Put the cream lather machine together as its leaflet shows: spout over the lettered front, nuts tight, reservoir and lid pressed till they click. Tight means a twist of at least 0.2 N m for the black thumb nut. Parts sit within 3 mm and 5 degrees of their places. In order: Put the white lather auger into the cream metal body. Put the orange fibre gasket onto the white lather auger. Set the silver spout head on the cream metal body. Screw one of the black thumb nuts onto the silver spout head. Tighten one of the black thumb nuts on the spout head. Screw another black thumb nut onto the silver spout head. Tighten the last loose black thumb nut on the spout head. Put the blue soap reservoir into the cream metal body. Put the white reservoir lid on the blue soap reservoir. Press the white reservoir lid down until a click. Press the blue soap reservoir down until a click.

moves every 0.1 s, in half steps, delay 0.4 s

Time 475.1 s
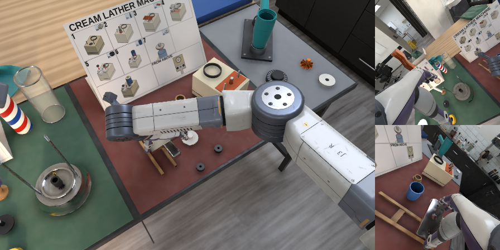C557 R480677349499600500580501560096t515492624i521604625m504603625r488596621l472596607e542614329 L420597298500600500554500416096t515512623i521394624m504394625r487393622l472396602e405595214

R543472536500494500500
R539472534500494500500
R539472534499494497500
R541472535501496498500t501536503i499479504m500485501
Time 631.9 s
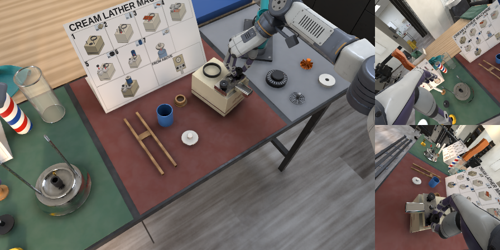C557 R538664404500600500402500478017t514531624i524562626m506562625r490540561l480539555e593609339 L420597298500600500554500416096t515512623i521394624m504394625r487393622l472396602e405595214

R500500500499538502500t503515496i498490497m499494498
R500500500500536500500t503512497i499491498m499495498r500501499l500501499e534482490
R500500500501536498500
R500500500500538500500r499501499l500501499
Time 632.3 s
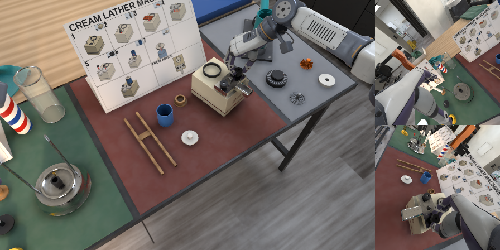C557 R538664404501600500400501506016t514531624i524562626m507562625r490541558l479540552e603607338 L420596298500600500554500416096t515512623i521394624m504394625r487393622l472396602e405595214

R501500498500538500500i498491497r499501499
R501500498500536500500
R500500500500536500500t503513496
R500500500500536500500t504515496i498490497m500495498e507474494
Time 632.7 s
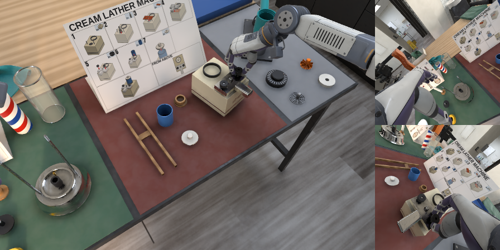C557 R538664404501600500405501530016t514531624i525562626m506562625r490542557l479541551e610603336 L420596298500600500554500416096t515512623i521394624m504394625r487393622l472396602e405595214

R500500500500536500500t504514496i498491497
R500500500500538500500t504512496m500496498
R499500497500538500500
R499500497500538500500t503513497m500496499
